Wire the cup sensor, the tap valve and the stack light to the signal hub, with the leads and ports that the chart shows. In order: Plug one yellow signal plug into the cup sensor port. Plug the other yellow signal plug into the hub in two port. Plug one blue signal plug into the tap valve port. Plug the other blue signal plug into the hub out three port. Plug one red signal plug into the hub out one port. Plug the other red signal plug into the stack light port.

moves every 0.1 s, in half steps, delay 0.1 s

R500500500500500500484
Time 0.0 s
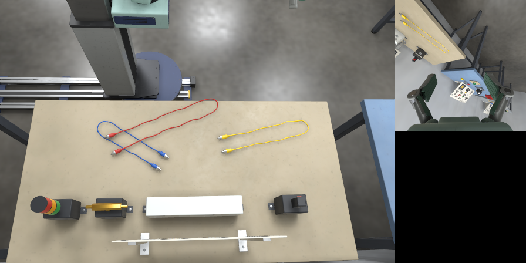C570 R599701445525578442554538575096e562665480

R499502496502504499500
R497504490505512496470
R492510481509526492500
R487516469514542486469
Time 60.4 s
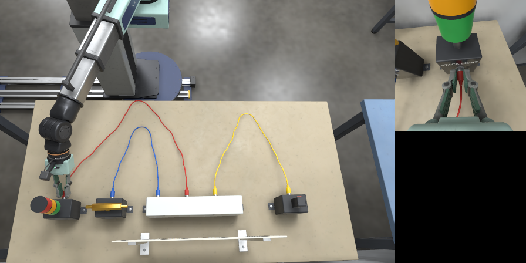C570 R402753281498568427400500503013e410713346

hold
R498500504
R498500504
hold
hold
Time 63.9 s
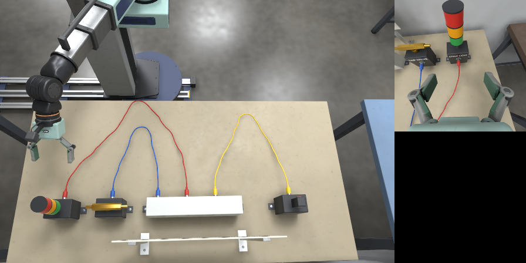C570 R401725301498567426400500503095e410690366

done
